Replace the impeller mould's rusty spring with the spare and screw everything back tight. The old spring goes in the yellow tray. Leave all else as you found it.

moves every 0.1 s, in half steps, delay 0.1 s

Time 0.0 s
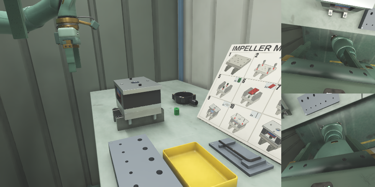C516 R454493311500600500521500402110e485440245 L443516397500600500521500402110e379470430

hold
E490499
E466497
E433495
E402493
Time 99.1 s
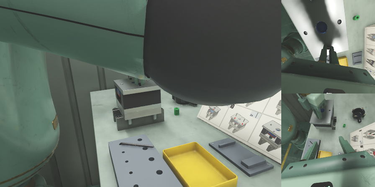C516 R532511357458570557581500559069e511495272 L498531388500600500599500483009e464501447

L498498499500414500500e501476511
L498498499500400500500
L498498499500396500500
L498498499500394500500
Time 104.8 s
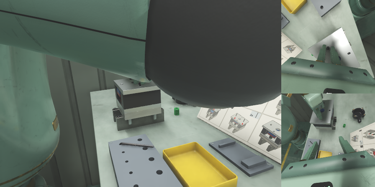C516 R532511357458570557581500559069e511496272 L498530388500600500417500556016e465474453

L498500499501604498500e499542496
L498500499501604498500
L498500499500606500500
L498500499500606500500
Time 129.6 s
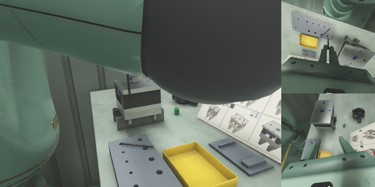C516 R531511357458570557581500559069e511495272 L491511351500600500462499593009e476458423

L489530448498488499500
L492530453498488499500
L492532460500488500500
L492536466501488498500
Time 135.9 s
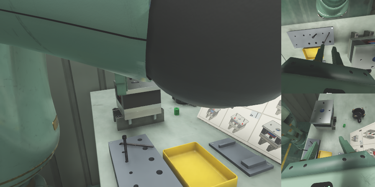C516 R532511357458570557581500559069e511496272 L488526351500600499505501600025e478473423

L498494552502532501500
L497494554502534501500
L497496554500534500500
L499496554500534500500
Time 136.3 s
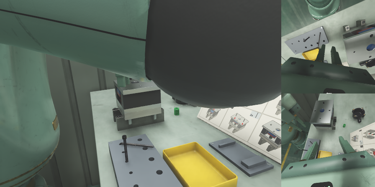C516 R532511357458570557581500559069e511496272 L487525363500600500530500595020e475474434

L503494556502534501500
L503494556502534501500
L503494558500534500500
L502496559500534500503
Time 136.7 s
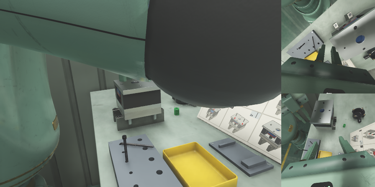C516 R532511357458570557581500559069e511496272 L488524375500600500554500584020e470478445

L503498558502534501500
L499500554502534501496
L498500552502534501500e470524535
L500498552500532500497
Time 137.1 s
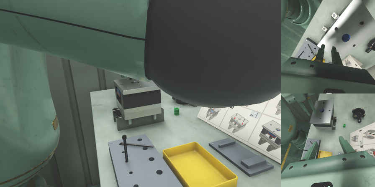C516 R532511357458570557581500559069e511496272 L488523388500600500574500567022e464481455

L500500552500532500500
L499502550502530501500
L499502550502530501500
L498502552500530500500
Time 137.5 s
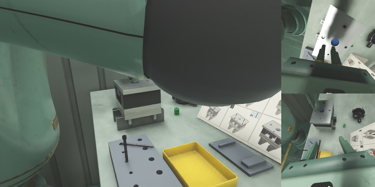C516 R532511357458570557581500559069e511495272 L488523399500600500588500547019e456486462

L497504549500528500500
L496506547502526501500
L496508539502526501500
L498508533500526500500
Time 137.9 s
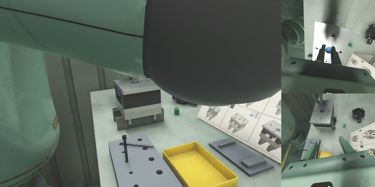C516 R531511357458570557581500559069e511495272 L488524410500600500596500527019e449490468

L500506527500524500500
L500508521500520500500
L500512515500518500500
L499514510502516501500
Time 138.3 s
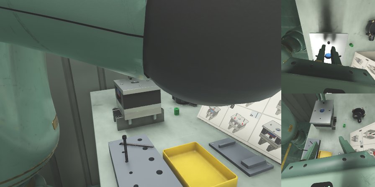C516 R532511357458570557581500559069e511495272 L488526417500600499600500509019e444493470

L498514506502510501500
L497514503
L497510501
hold
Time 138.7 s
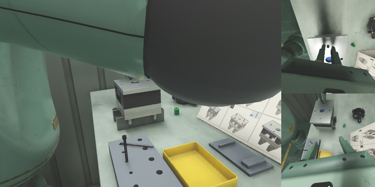C516 R532511357458570557581500559069e511495272 L488529418499600500600501500019e443497470

hold
hold
L500500500500500500503
L500502500
L498504499498500499496
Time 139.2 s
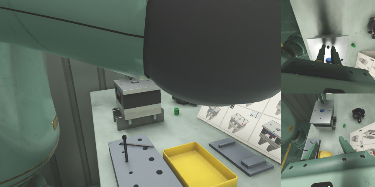C516 R532511357458570557581500559069e511495272 L488530418499600500600501500022e443497470

L498506499498500499494
L498504499
L498502499
hold
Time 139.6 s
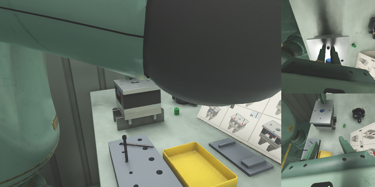C516 R531511357458570557581500559069e511495272 L488531418500600499600500500016e442498470

L500500500
hold
hold
L498498499500500500484
hold
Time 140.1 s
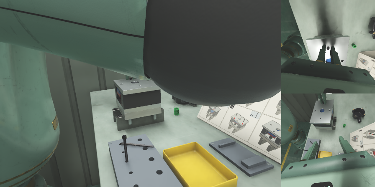C516 R532511357458570557581500559069e511495272 L488532418500600499600500500016e442499470

hold
hold
L498500499502496501500
L498500499502478501500
L499500497500454500500e499494502
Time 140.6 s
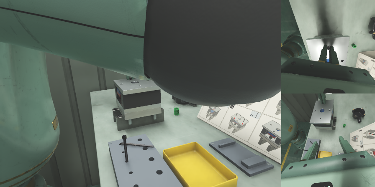C516 R532511357458570557581500559069e511495272 L488531418500600500600500504009e442498470

L499500497500428500500
L499500497500406500500
L498500499500396500500
L498498499500396500500
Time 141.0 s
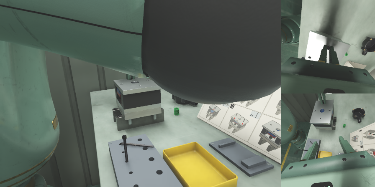C516 R531511357458570557581500559069e511495272 L488531418500600500581500559009e442492472

L498498499500396500500
L498498499500394500500e500476506
L496500499500394500500
L496500499500396500500
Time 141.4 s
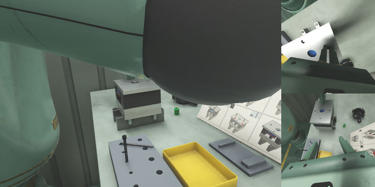C516 R532511357458570557581500559069e511495272 L488531418500600500523500597009e442488473

L496500499500396500500
L497500497499394502500
L497500497499396502500
L497500497500396500500
